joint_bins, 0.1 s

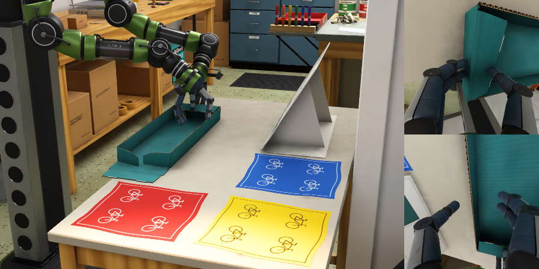R joints -27 1 82 -38 -37 -131, 546 -45 77, 26 0 -96, -96 0 -26, 69, tips 0 -31 145, 12 55 147, -12 55 147. L joints 12 5 70 57 -92 71, 466 164 46, 0 -32 -95, 0 -95 32, 37, tips 0 39 146, 12 -15 146, -12 -15 147. Torso joints 785. Base. Camera 1119 -1645 621, -31 89 -34, 95 33 -1

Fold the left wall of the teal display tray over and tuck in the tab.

126 126 132 137 118 122 129 128 129 128 128 128 128 128 128 128 128 128 128 128 128 128 44 128 128 128 128 128 128 128 128 128 128 128 128 128
